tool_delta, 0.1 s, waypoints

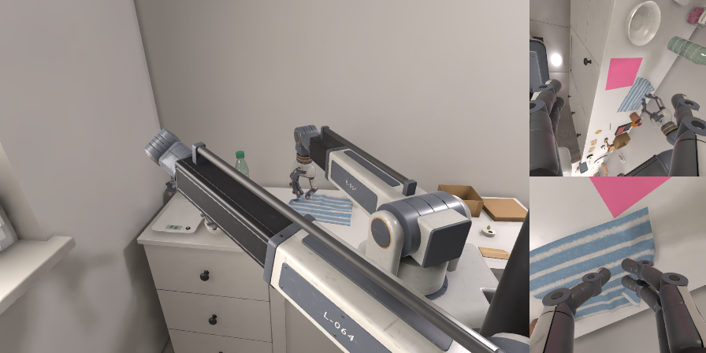R 117 600 1014, -2 99 10, -81 -7 58, 12, tips 0 -17 146, 12 12 147, -12 11 147. L -154 439 728, 29 83 47, -8 -47 88, 126, tips 0 75 145, 12 -74 147, -12 -74 147. Camera 1478, -2 46 89, 100 5 0

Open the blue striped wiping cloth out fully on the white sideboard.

R497502505498498513490t500509497i500494497m500494497 L500500500
